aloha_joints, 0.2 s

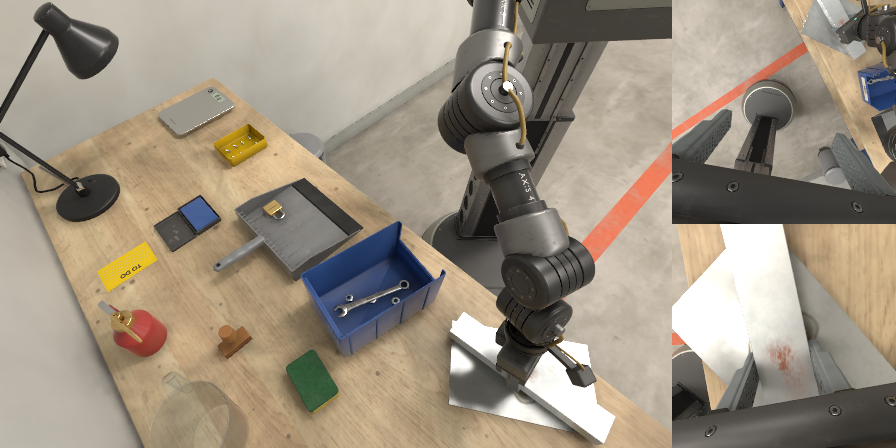R joints 73 16 -106 42 -50 10 -110, 678 -217 26, 16 21 -97, 78 -62 0, 52. L joints 149 -11 -126 88 -38 59 -161, 456 -52 507, 0 0 -100, 0 -100 0, 110. Torso joints 931. Camera 868 -487 735, -58 -10 -81, -7 99 -8
[2.605, -0.198, -2.198, 1.527, -0.668, 1.037, -2.817, 1.00, 1.280, 0.275, -1.853, 0.733, -0.876, 0.168, -1.926, 0.47, 0.931]

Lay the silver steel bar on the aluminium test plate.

[2.606, -0.197, -2.196, 1.530, -0.668, 1.036, -2.815, 1.00, 1.274, 0.269, -1.857, 0.722, -0.873, 0.166, -1.926, 0.67, 0.932]
